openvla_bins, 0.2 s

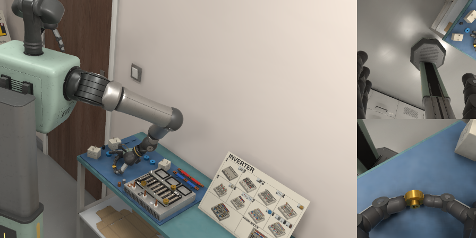R -326 244 1982, -80 53 29, -15 -64 75, 19, tips 0 -22 129, 23 89 140, 0 16 131, -23 87 140. L -615 -350 1864, -14 86 49, 94 28 -22, 126, tips 0 76 145, 23 -74 147, 0 -74 147, -23 -74 147. Base. Camera 1239, 14 -86 -49

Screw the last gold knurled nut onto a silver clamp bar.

131 129 128 128 128 128 10 128 128 128 128 128 128 128 128 128 128 128 128 128 128 128 128 128 128 255 128 128 128 128 128 128 128 128 128 128 128 128 128 128 128
